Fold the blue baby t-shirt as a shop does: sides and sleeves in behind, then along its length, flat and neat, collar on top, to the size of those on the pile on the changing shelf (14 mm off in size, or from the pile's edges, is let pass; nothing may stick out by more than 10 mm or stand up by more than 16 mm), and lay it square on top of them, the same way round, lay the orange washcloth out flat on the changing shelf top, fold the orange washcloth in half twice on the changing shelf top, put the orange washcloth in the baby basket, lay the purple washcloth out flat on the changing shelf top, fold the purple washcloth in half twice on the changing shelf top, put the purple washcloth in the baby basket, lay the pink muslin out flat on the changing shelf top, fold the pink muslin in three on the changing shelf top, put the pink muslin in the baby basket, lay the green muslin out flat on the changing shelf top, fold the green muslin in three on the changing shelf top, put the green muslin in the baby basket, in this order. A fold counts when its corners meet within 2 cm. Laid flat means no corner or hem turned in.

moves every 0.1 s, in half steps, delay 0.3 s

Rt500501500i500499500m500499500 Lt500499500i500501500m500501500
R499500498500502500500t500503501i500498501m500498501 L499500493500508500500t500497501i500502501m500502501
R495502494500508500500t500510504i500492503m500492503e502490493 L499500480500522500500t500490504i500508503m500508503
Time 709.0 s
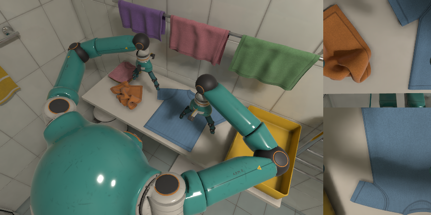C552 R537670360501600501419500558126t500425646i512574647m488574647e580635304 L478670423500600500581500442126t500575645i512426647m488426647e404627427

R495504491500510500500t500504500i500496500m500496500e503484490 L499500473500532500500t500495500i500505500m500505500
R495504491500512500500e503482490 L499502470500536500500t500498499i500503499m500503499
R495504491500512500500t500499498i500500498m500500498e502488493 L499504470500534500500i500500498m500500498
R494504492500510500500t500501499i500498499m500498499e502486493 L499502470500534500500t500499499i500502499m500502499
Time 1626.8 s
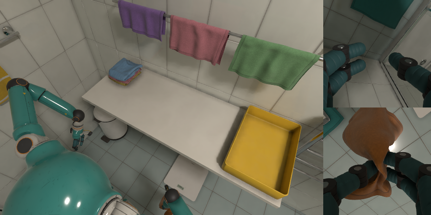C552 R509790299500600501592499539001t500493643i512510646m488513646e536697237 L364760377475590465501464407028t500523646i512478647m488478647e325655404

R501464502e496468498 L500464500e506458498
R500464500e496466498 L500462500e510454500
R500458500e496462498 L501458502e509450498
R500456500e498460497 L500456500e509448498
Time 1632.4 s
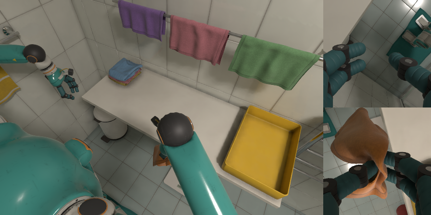C552 R509635317504595530569476568000t500493643i512510646m488512645e533610237 L393662399524597501506499400028t500523646i512478647m488478647e306598381

R481478579509490495500e510502597 L541494506496494488500
R477480590509490495500e504492592 L544494504494494489500
R475484597509490495500e498494597 L542494502495494491500
R474490602509490495500 L544496501495494491500
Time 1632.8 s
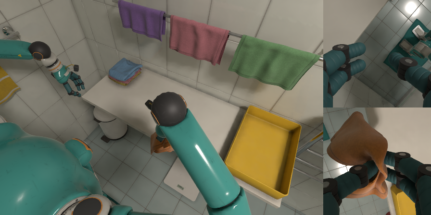C552 R506630329504594535564471571000t500493643i512510646m488512645e537613252 L400660400529596499510496401028t500523646i512478647m488478647e311593382

R475494600508492497500 L544498501495494491500
R484496564506494498500 L528500500
hold
L500498497500500497500
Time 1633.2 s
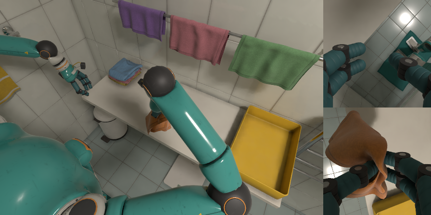C552 R500627353504591540557465574000t500493643i512510646m488511645e536613279 L411659401536593497515491401028t500523646i512478647m488478647e320585383

hold
hold
hold
hold
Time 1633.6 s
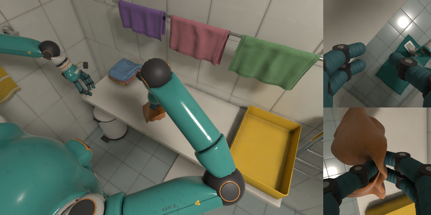C552 R500626356504591542556463574000t500494643i512510646m488511645e535613281 L412659400538593497515491402028t500523646i512478647m488478647e321585383

hold
B507500500
B521500500
B536500500
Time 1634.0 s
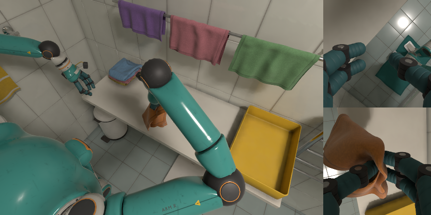C552 R500626356504591542556463574000t500494643i512510646m488511645e535613281 L412659400538593497515491402028t500523646i512478647m488478647e321585383

B548500500
B554500500
B552500500
B543500500
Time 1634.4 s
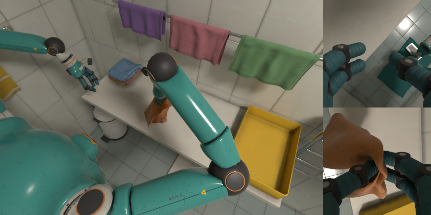C552 R507626367504591542556463574000t500494643i512510646m488511645e543613292 L420659411538593497515491402028t500523646i512478647m488478647e329585394

B529500500
B513500500
hold
hold
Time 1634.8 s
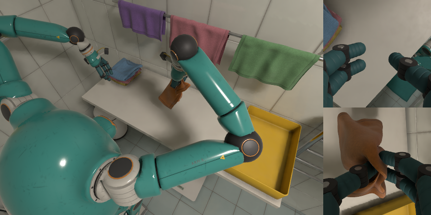C552 R519627383504591542556463574000t500494643i512510646m488511645e554613307 L431659428537593496515490402028t500523646i512478647m488478647e340585410

hold
hold
hold
hold
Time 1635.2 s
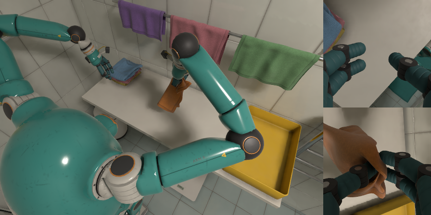C552 R518626382504591542556463574000t500494643i512510646m488511645e554613308 L431659427538593497515491402028t500523646i512478647m488478647e340585410

hold
hold
hold
hold
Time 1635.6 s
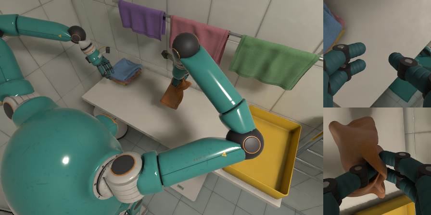C552 R519626383504591542556463574000t500494643i512510646m488511645e554613308 L431659427538593497515491402028t500523646i512478647m488478647e340585410

R499496498 L500496500e502492496
R498484497502500499500e496494501 L499484498502500499500e506470485
R499476498e491492502 L499478498e511454478
R501488502500500500500 L500488500500500500500e515460483
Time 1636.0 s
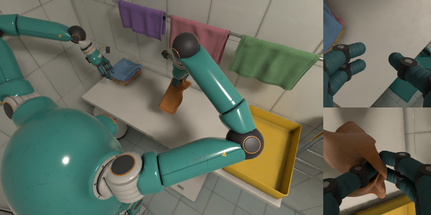C552 R519626383504591542556463574000t500494643i512510646m488511645e554613308 L431659427538593497515490402028t500523646i512478647m488478647e340585410

R502506503 L501506502
R502510503
hold
R499496498500500500500 L499496498500500500500
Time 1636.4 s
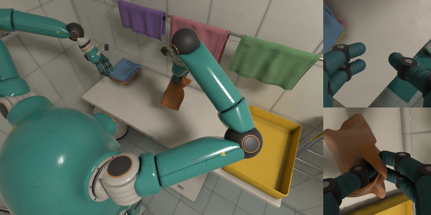C552 R518623382504590542556463574000t500494643i512510646m488511645e553611308 L431656427538592497515491401028t500523646i512478647m488478647e342578406

hold
hold
hold
hold
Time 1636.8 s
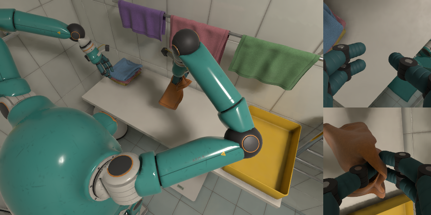C552 R518624383504591542556463574000t500494643i512510646m488511645e553612308 L431656427538593497515491402028t500523646i512478647m488478647e342578407

hold
hold
hold
hold
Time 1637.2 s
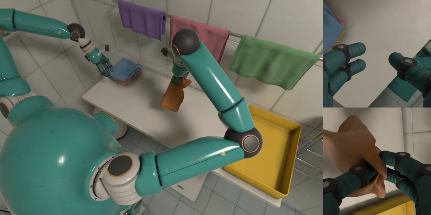C552 R519624383504591542556463574000t500494643i512510646m488511645e553612308 L431656427538593497515491402028t500523646i512478647m488478647e342578407

hold
hold
hold
hold
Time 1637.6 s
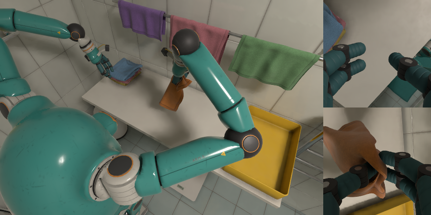C552 R519624383504591542556463574000t500494643i512510646m488511645e553612308 L431656427538593497515491402028t500523646i512478647m488478647e342578407

hold
hold
hold
hold
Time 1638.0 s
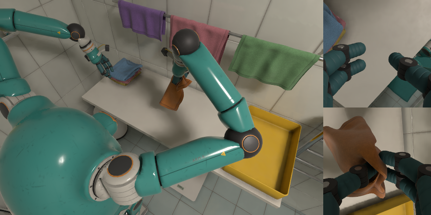C552 R519624383504591542556463574000t500494643i512510646m488511645e553612308 L431656427538593497515491402028t500523646i512478647m488478647e342578407

hold
hold
hold
hold
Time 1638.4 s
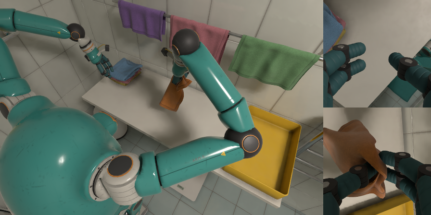C552 R519624383504591542556463574000t500494643i512510646m488511645e553612308 L431656427538593497515491402028t500523646i512478647m488478647e342578407

hold
hold
hold
hold
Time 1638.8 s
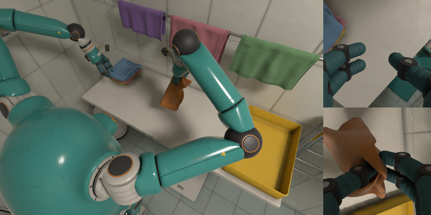C552 R519624383504591542556463574000t500494643i512510646m488511645e553612308 L431656427538593497515491402028t500523646i512478647m488478647e342578407

hold
hold
hold
hold
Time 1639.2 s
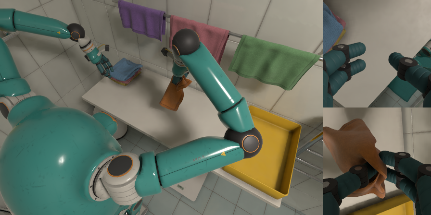C552 R519624383504591542556463574000t500494643i512510646m488511645e553612308 L431656427538593497515491402028t500523646i512478647m488478647e342578407

hold
hold
hold
hold
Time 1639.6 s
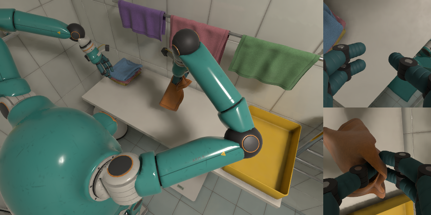C552 R519624383504591542556463574000t500494643i512510646m488511645e553612308 L431656427538593497515491402028t500523646i512478647m488478647e342578407

hold
Le495512507
Le488526514
L500502500e485532517
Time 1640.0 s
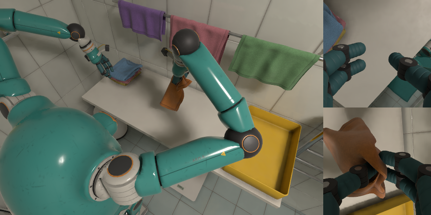C552 R519624383504591542556463574000t500494643i512510646m488511645e553612308 L431656427538593497515491402028t500523646i512478647m488478647e342578407

Le487532516
Le488530514
Le492526512
Le493524511
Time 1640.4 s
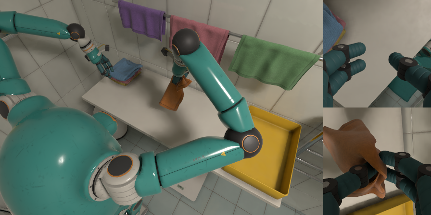C552 R519624383504591542556463574000t500494643i512510646m488511645e553612308 L431657427538593497515491402028t500523646i512478647m488478647e340583410

Le492528512
L502500499
Le495520509
hold
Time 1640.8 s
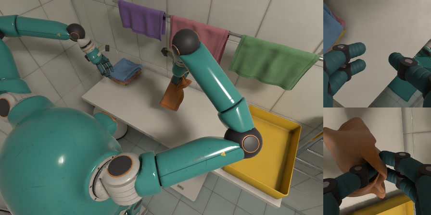C552 R519624383504591542556463574000t500494643i512510646m488511645e553612308 L431656427538593497515491402028t500523646i512478647m488478647e338589412

Le495522509
hold
Re500502500 L500502500e496522508
Le498516504
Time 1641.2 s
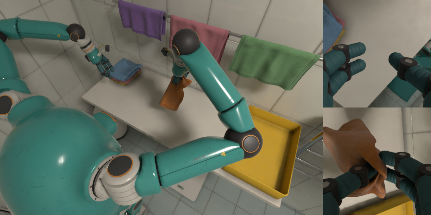C552 R519624383504591542556463574000t500494643i512510646m488511645e553612308 L431656427537593497515491402028t500523646i512478647m488478647e337592413

hold
hold
hold
hold
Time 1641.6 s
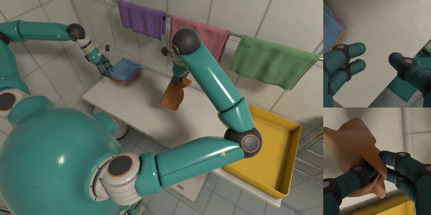C552 R519624383504591542556463574000t500494643i512510646m488511645e553612308 L431657427537593497515491402028t500523646i512478647m488478647e337596415

hold
hold
R520530487498498501500e511500456
R538560474495498504500e517512428
R540570470495500504500
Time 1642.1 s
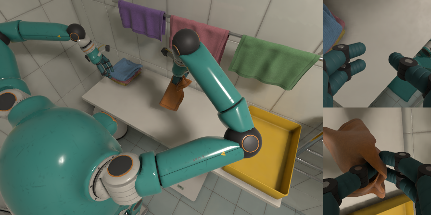C552 R519624383504591542556463574000t500494643i512510646m488511645e553612308 L431656427537593497515491402028t500523646i512478647m488478647e337596415

R529566479495498504500
R518564488494498505500
R509560495494498505500t500513493
R495558504
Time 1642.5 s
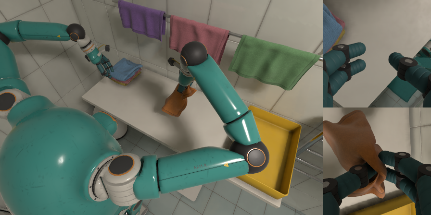C552 R525636378502592539556466576000t500493643i512510646m488511645e556616295 L431656427538593497515491402028t500523646i512478647m488478647e337596415

R483554511497500502500
R474552518494500502500
R466550525495498504500
R464546526
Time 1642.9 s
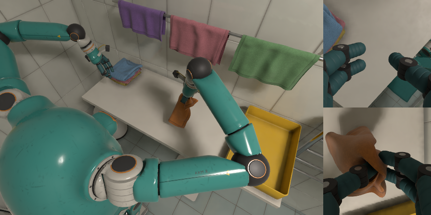C552 R526649377499593536556471577000t500493643i512509646m488511645e556622294 L431656427537593497515491402028t500523646i512478647m488478647e337596415

R464542526500500503500
R464538526500500503500
R463536527500500503500
R462536530500498503500
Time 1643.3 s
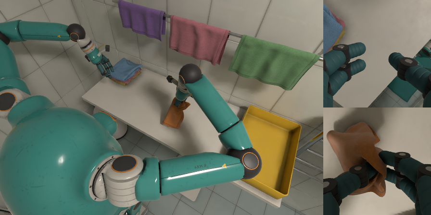C552 R519659382497594534556474579000t500493643i512509646m488511645e555628302 L431656427537593497515491402028t500523646i512478647m488478647e337596415

R462536530500498503500
R462536530500500503500
R461534528500500503500
R461536528501500504500
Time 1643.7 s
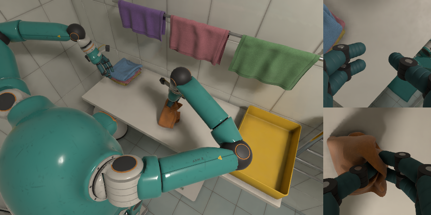C552 R512666388495594533556475579000t500493643i512509646m488511645e553632308 L431656427537593497515491402028t500523646i512478647m488478647e337596415

R461538531501500504500
R459542532498500504500
R458542534
R459542532500498503500
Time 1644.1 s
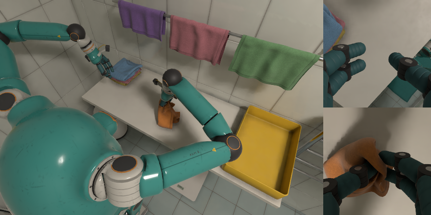C552 R503675395492594533557477579000t500493643i512509646m488511645e549639318 L431656427537593497515491402028t500523646i512478647m488478647e337596415

R461538531501498504500
R464532529
R464530526500500503500
R467524523
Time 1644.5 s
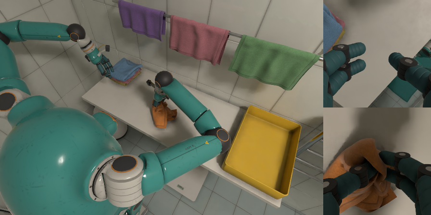C552 R495683401490594532557479580000t500493643i512509646m488511645e545643325 L431656427537593497515491402028t500523646i512478647m488478647e337596415

R471520521
R477514519
R481512515
R488506507t500508496i500491496m500491497
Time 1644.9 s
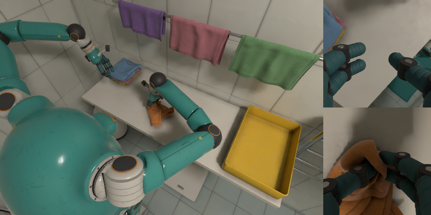C552 R487690408488594531557480580000t500493643i512509646m488511645e538648332 L431656427537593497515491402028t500523646i512478647m488478647e337596415

Rt500498500i500500499m500499500
R498498501t500488502i500509500m500507501
Rt500490502i500507500m500505501
R498496501t500482502i500515501m500513501
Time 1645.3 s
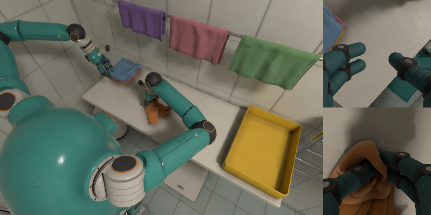C552 R483692410488594532557480580000t500493643i512509646m488511645e536648335 L431656427537593497515491402028t500523646i512478647m488478647e337596415

R500496500t500493501i500505501m500505501
R500494500t500489500i500510500m500510500
R502492499t500492500i500508500m500508500
R502480496498502501500t500494500
